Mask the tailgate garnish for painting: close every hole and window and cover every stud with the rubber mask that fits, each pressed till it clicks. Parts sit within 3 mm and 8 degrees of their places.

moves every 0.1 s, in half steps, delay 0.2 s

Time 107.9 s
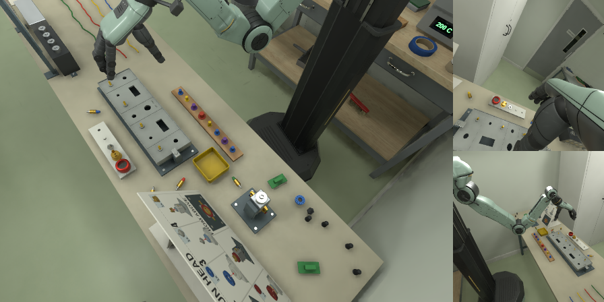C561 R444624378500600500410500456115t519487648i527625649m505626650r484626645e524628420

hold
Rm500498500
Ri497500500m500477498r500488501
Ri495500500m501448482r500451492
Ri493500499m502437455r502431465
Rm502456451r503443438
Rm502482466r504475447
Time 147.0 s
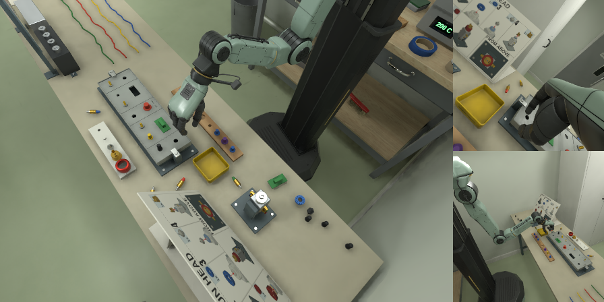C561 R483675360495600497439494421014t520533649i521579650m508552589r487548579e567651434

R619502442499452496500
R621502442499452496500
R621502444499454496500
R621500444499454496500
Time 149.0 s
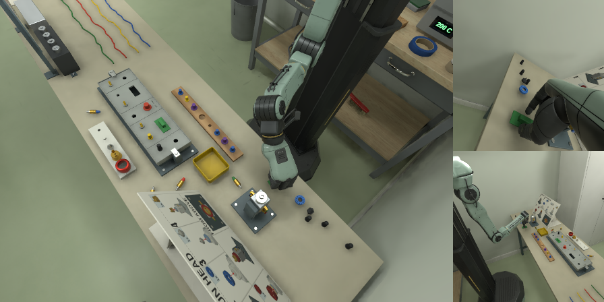C561 R551696328502600495535495406011t520535649i521578650m508552590r487549580e576652431

Rt500505500i501495500
Rt500505500i500495500
Rt500505500i500495500
Rt500501500i500499500
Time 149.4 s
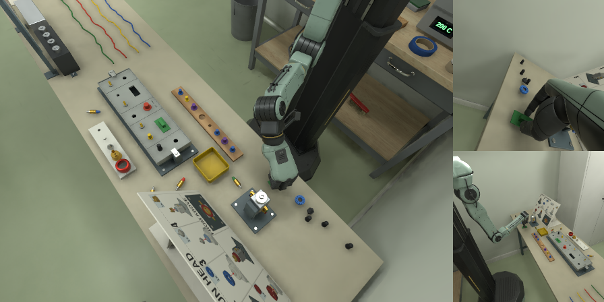C561 R551696327502600495535495406002t520541649i521572650m508552590r487549580e576652431

Rt501507498i501493498m500500499r500500499
Rt501514495i502487495m500500496r500500496
R500496500t502518493i503482493
R500486500m500500496r500500496
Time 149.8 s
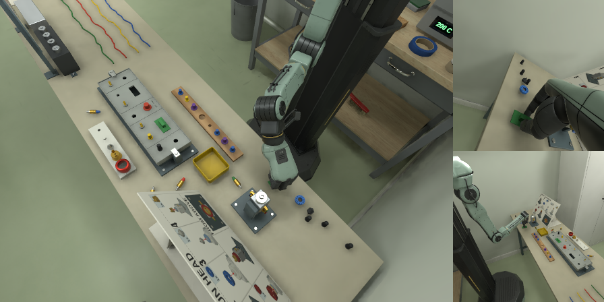C561 R551696327502600495535495406000t520543649i521570650m508552589r487549579e576652431

R500468500500502500500t502518494m500500496r500500497
R494450503500506500500m500500496r500500497
R478432514500512500500m500500496r500501497
R457426529502518500500
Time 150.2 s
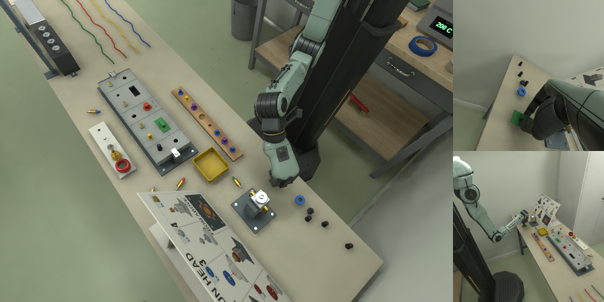C561 R551691328502600495534495406000t519544648i522569650m508552583r487549574e576652431

R428448547502522500500m500500496r500501497
R402478560500524500500
R391494568500526500500m500501497r500501497
R390500572502528500500
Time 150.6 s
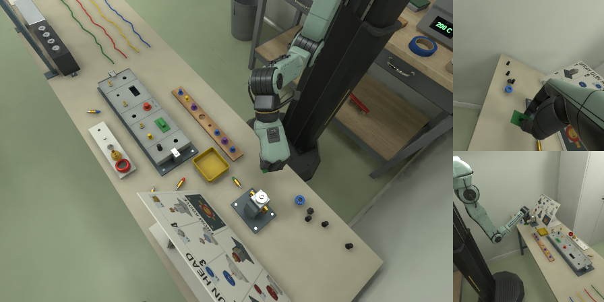C561 R536678337501600494518494402000t519544648i522569650m508553578r487550570e575652433

R392500572502530500500
R391500570502532502500m500501499r500501499
R389500570502532502500
R389502570502534502500
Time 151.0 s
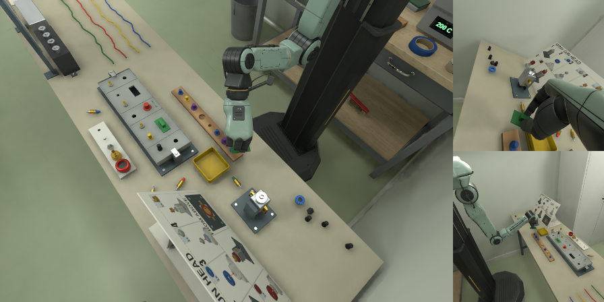C561 R512678353501600494495494400000t519544648i522569650m508554577r487551568e572652436

R389502570502536502500
R389502570502536502500
R389502570500536502500
R389502570502536502500
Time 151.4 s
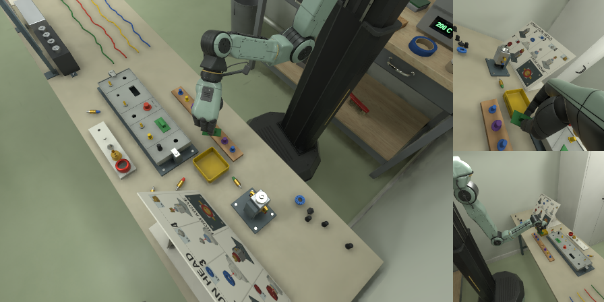C561 R488678368499600495470495405000t519544648i522569650m508554576r487552567e566651437

R389500570502534502500
R389500570500534502500
R390502572502534502500
R392500572502534502500
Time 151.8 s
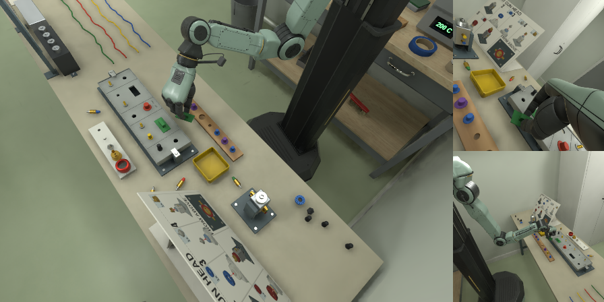C561 R467678382499600495449495414000t519544648i522569650m508554576r487552567e558650438

R391498570501532504500
R391500568501530504500
R395500567502528502500
R400500564502526502500
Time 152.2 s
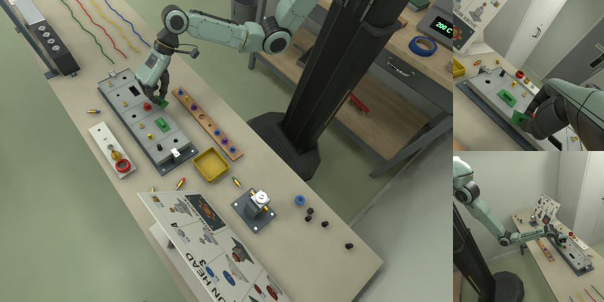C561 R441678399497600496427495431000t519544648i522569650m508554576r487552567e543644440

R415504555501524504500
R432508546501520504500
R455514529500514502500
R475520517502510502500
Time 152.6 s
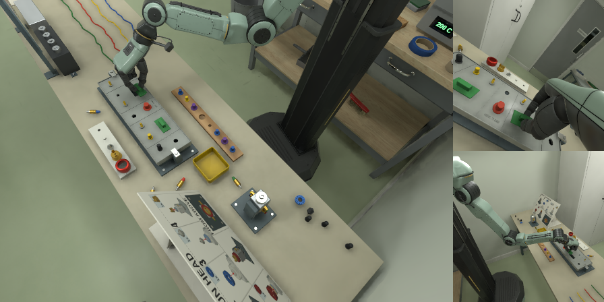C561 R424679411497600497418496444000t519544648i522569650m508554576r487552567e533639442

R489514508
R496504501
hold
hold
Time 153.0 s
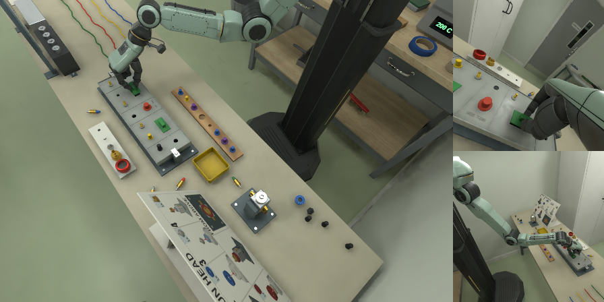C561 R419682414497600498414496449000t519544648i522569650m508554576r487552567e529636442

R500504502500502502500
R500506502500504500500
R502510500t504518494
R500512500
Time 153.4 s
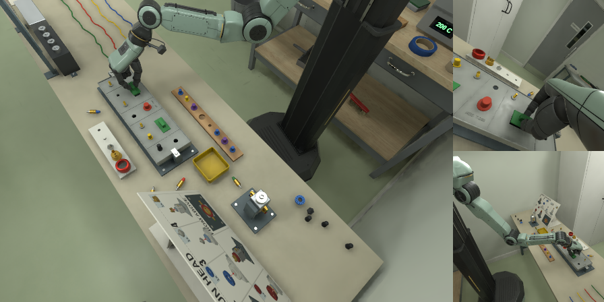C561 R419683414496600498414495450000t519544648i522569650m508554576r487552567e529637442

R500514500
R500512500
R502514500
R502516500
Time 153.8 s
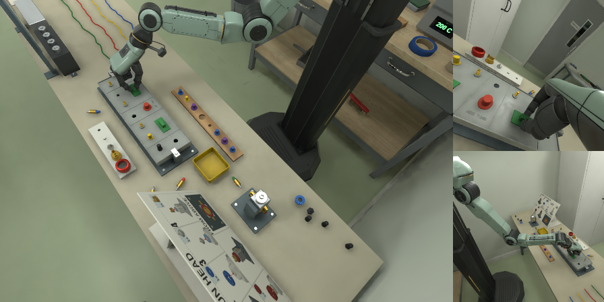C561 R419685414496600498413496450000t520544649i522569650m508554576r487552567e530637442

R502520500500500500500
R502524500
R502526500
Rt502519494
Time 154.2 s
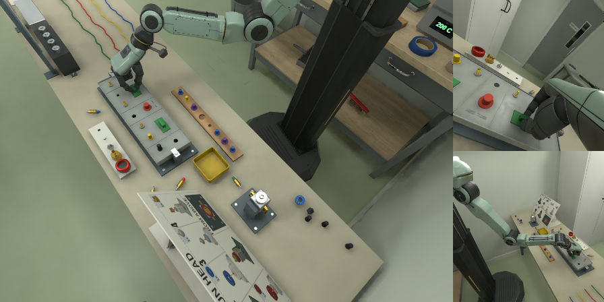C561 R419685414494600497414494450000t520543649i522568650m508554576r487552567e530637442

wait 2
R502520500t501510497i501492497
R502514500t500501500i500501500
R502510500t500499500
R502504500t500499500i500501500
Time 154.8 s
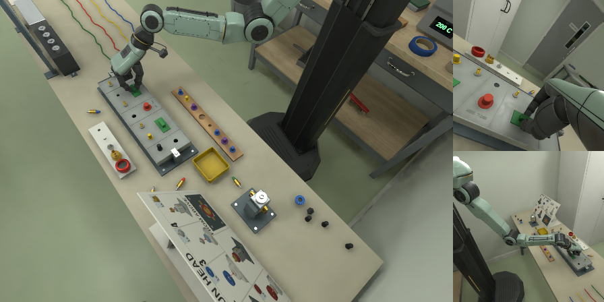C561 R419685414495600497414494450000t519543649i522569650m508554576r487552567e530637442

R502502500t500498500
R502496500i500501500
R504478501t500494500i499504500m500500501r500500501
R511460502t501491500i499509500m500501504r500498505
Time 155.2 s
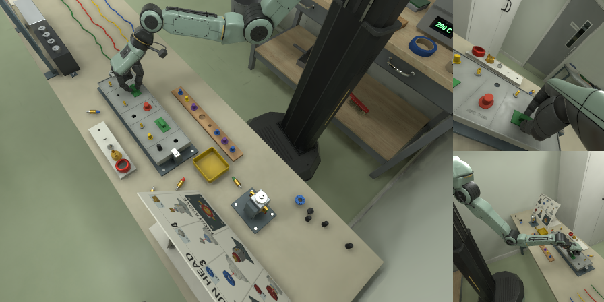C561 R419685414496600498414495450002t519541649i522571650m508554576r487552567e530637442

R538456507500502500500i499509500m500498508r500497508
R569462511500504500500t500496500i499505500m500496507r500497508
R592476513500504500500i499500500m500499507r500499506
R600490513500504498500i500499500m499500505r500500504
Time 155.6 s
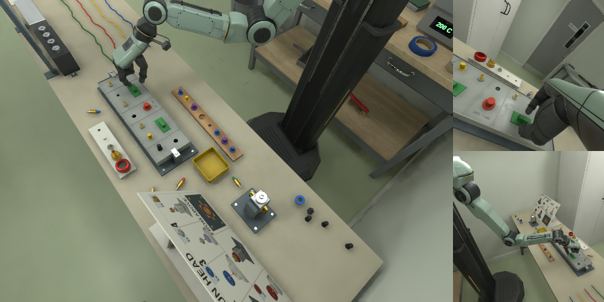C561 R425678415495600498413495451015t520533649i520580650m508553582r487549574e533639443

R603502515500506498500m500500503
R601510515500506498500m500500502
R594530512502506498500r500500501
R578552511502506498500m500501501
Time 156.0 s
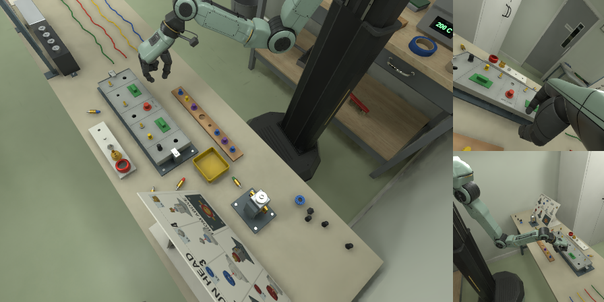C561 R447675418494600498411494455014t519532649i520580650m508552588r487548579e552648444

R548564507500504498500
R521564502
R506554501500502498500
R502540500
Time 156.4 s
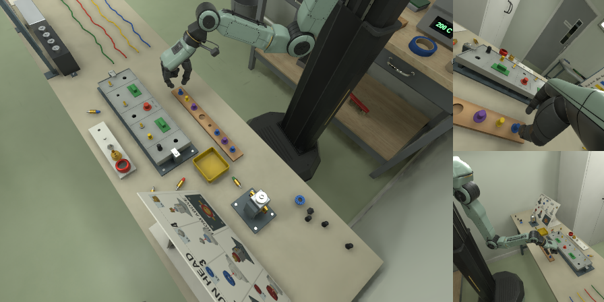C561 R461688420495600498409494458015t519532649i520580650m508553589r487548580e572653446

R502520500
hold
hold
R500502502t500504500i500497500
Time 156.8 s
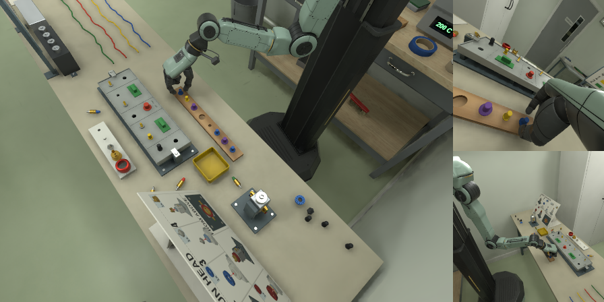C561 R461693420495600498409495459015t519532649i520580650m508553589r487548580e573653446

R498504502t500505500i500495500
R500504502t500505500
Rt500505500i501495500
Rt500504500i501495500
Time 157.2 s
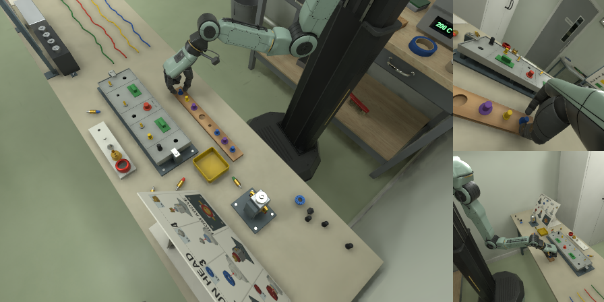C561 R461694420495600498409495459008t519537649i521576650m508553589r487548580e574653446

Rt500505500i501495500
Rt500505500i500495500
Rt500505500i500495500
Rt500503499i500497499
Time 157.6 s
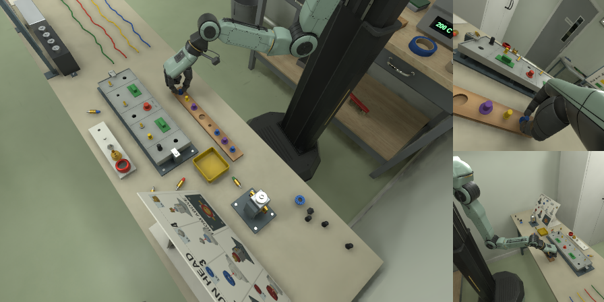C561 R461694420495600498409495459001t520542649i522570650m508553589r487548580e574653446

R500500500t501510496i502491496m500500497r500500497
R500494500t502516494i503485494m500500496r500500496
R500486500t502517494i503483494m500500496
R500468500m500500496r500500497
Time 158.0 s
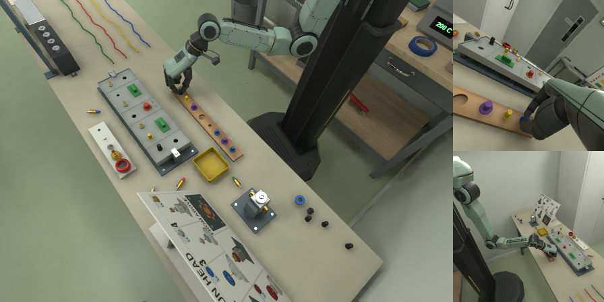C561 R461694420495600498409495459000t520543648i522569650m508553587r487548578e574653446

R496450501m500500496r500500497
R473436505m500500496r500500497
R445432511m500500496r500501497
R415452514m500500496r500501497
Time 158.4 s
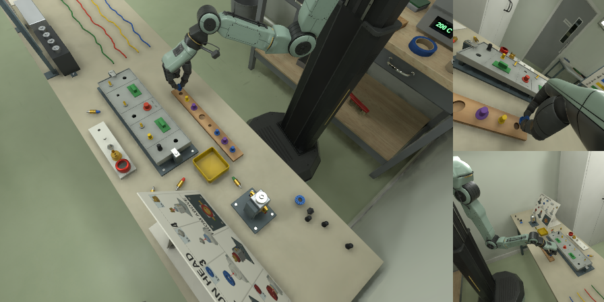C561 R461686421495600498409495459000t519544648i522568650m508553582r487548574e572653446

R393482517
R385496518m500501497r500501497
R388498520
R390496519
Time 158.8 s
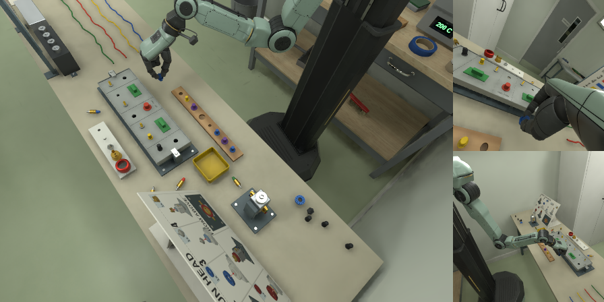C561 R437677425496600498409496459000t519544648i522568650m508553577r487550570e547646446

R394496519r500502499
R405502516
R421508511
R447516508
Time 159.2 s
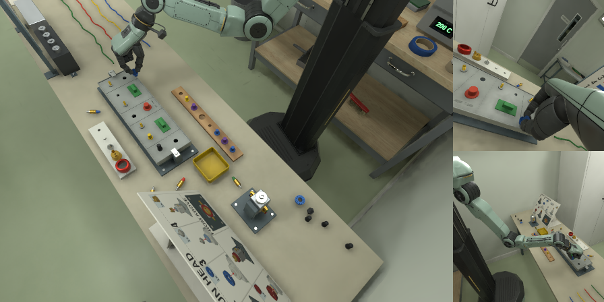C561 R417677428497600498409496459000t519544648i522568650m508554576r487551568e531638447

R470520504
R490514502
R498504500
R500502500
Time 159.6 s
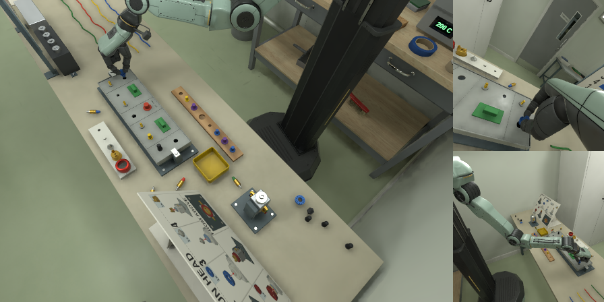C561 R406680430496600498409496459000t519544648i522568650m508554576r487552568e520629448

hold
hold
hold
R502504500
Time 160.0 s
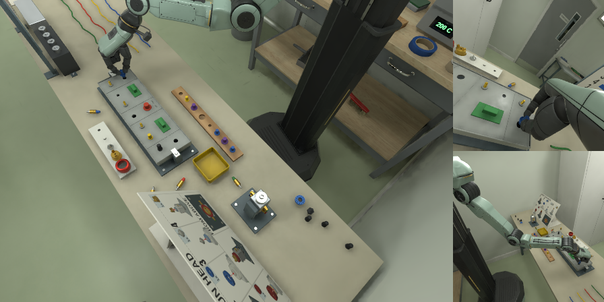C561 R406680430495600498409495459000t519544648i522568650m508554576r487552568e520630448

R500508502
R500512502
R500514500
R500516500
R500516500
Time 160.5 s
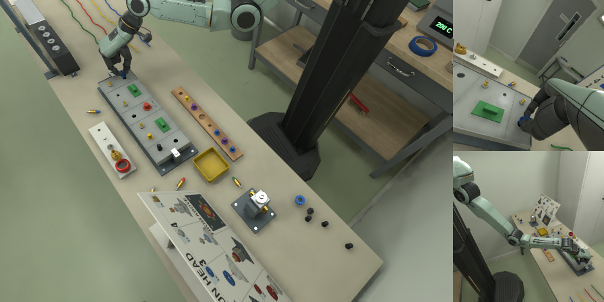C561 R406682430495600498409495459000t519544648i522568650m508554576r487552568e520630448

R502518500
R502520500
R502524500
R502528500
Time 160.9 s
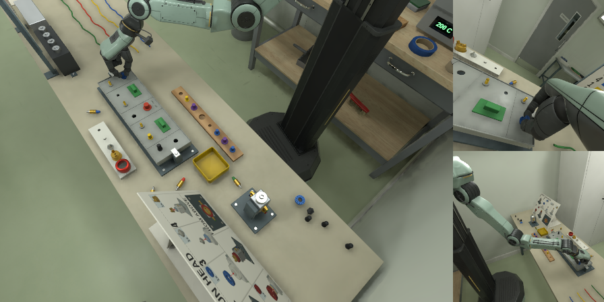C561 R406685430495600498409494459000t519544648i522569650m508554576r487552568e520630448

hold
R502520500t504517494i502485494
hold
hold
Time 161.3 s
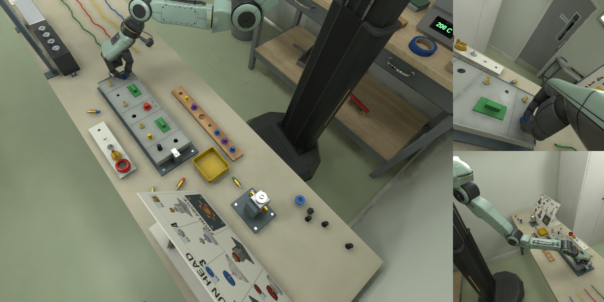C561 R406686430494600498409494459000t519543648i522568650m508554576r487552568e520630448

R502514500t503513496i502489496
R502508500t501504499i501496499
R502504500t500499500i500499500
R502500500i499500500
R502498500t500499500i500501500
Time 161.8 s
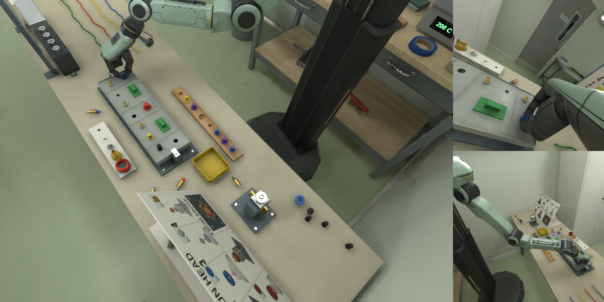C561 R406686430495600498409494459000t519543648i522568650m508554576r487552568e520630448

R504494499
R510478498t500497500i500502499
R523464493t500493500i499507499m500499503r500498503
R550470486500502500500t500493500i498509499m500498505r500499506
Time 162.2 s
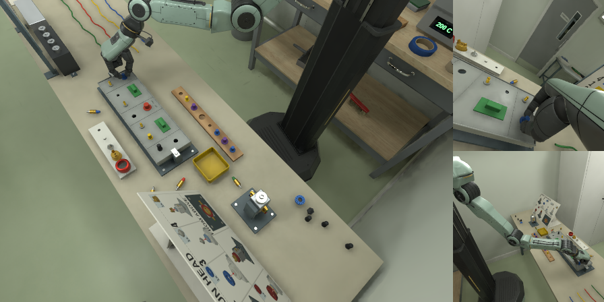C561 R407685430495600498409495459002t519541648i522571650m508554576r487552568e521631448

R575482477500504500500i499507500m500499509r500499506
R594494469500506500500i500502501r500499506
R603500466502506498500m499501505r500498505
R608502467502504498500t501499501m499500503r500498504
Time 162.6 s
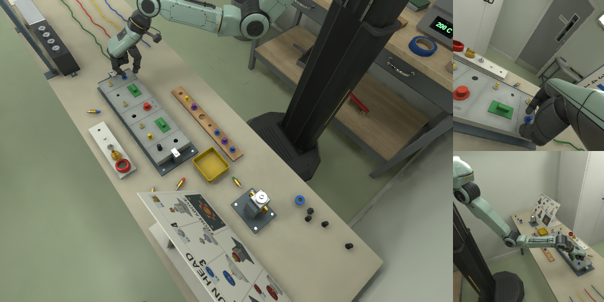C561 R419679426494600498408494461013t519534648i520580649m508552583r487550574e536641446

R608500469500504498500m500500503r500499503
R608502469500506498500
R608504469500506498500m500500502
R604512468500506498500
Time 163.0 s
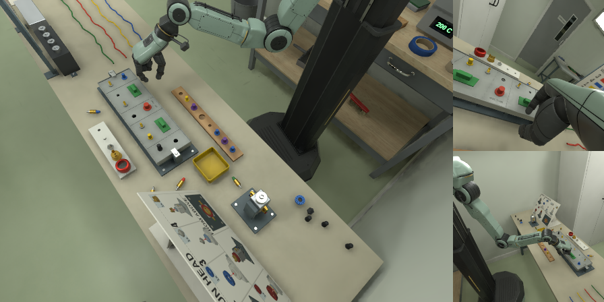C561 R440679420494600499407494464014t519533649i521580650m508552587r487548579e552648444

R598520469500506498500
R573540478500504498500
R540560488500504498500
R518558497
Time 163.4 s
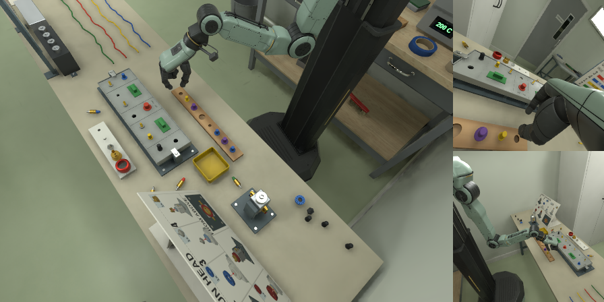C561 R463681413494600499405494469014t520533649i521579650m508552589r487548580e573653445

R504544499
R500526500
hold
R502500500
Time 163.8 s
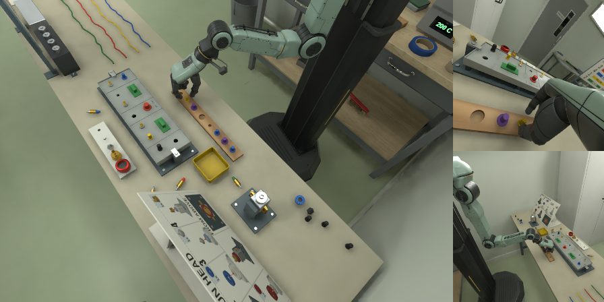C561 R468693412495600499405495471014t520533649i521579650m508552589r487548580e581654446

hold
Rt500502500i500499500
R498502500t500506500i500496500
R498504500t500506500i500495500
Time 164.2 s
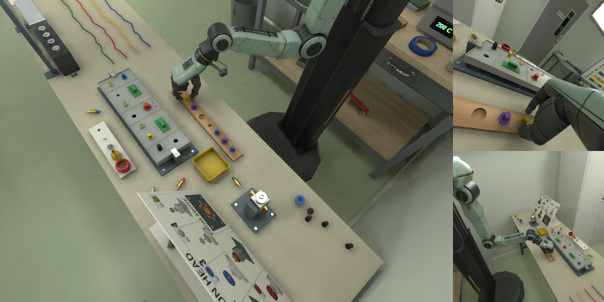C561 R469693412495600499405495471014t520533649i521579650m508552589r487548580e581654446

Rt500506500i500495500
R500502500t500506500i501495500
Rt500506500i501495500
Rt500506499i501495500
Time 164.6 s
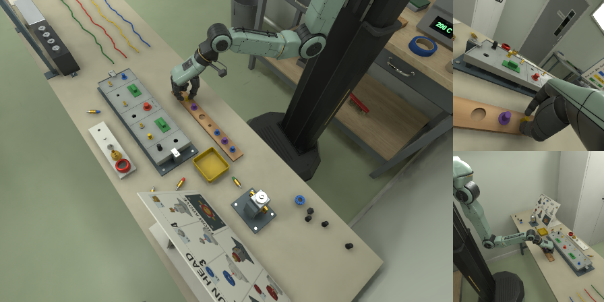C561 R468694412495600499405495471003t520541649i521573650m508552589r487548580e581654446

Rt500503499i500498499
Rt501509497i501492497m500500498r500500498
Rt501515495i502485495m500500496r500500496
Rt502518494i503483494
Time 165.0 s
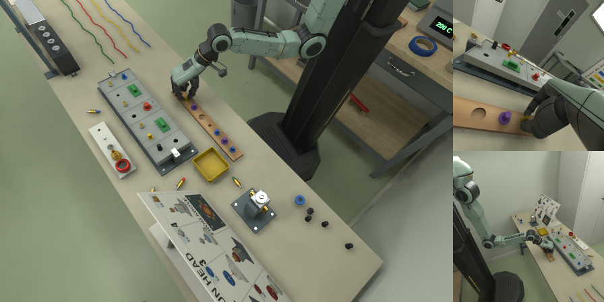C561 R468694412495600499405495471000t520543649i522571650m508552589r487548580e581654446

R500494500m500500496r500500496
R500486500t502518494i502483494m500500496r500500497
R498470500m500500496r500500497
R498454500500500498500i502484494m500500496r500501497
